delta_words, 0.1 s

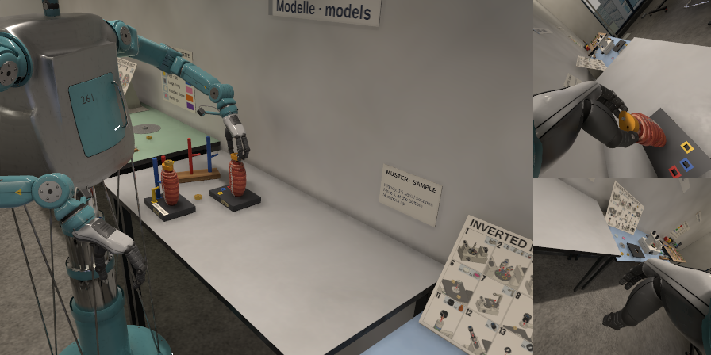R -301 574 777, 1 100 0, 97 -1 -24, 65, tips 15 7 125, 21 87 126, 4 87 125. L -100 569 1463, 3 100 0, -59 2 81, 40, tips 15 -16 124, 21 -72 125, 4 -70 125. Base. Camera 750, 0 41 91, 100 0 0

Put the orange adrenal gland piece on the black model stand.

R close 1t500501500i500499500m500500500 L down 1 close 15t500493499i499504499m501502499 B500500500
